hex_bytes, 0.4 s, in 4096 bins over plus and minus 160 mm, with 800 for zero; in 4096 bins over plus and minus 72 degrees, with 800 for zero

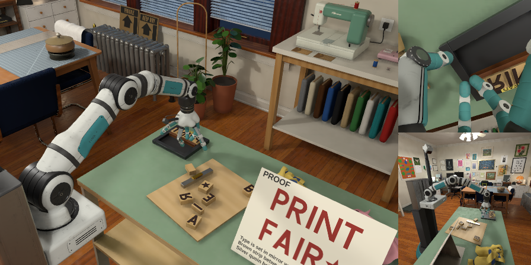R -38 969 1388, 1 100 1, 52 -1 85, 32, tips 0 -41 147, 111 -36 129, 9 13 147, -9 13 147, -111 -36 129. Base. Camera 1044, 1 56 83, 100 -1 0

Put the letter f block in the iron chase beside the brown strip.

56143D7F78108043CECA8800800800800800800800800800800800800800800800800800800
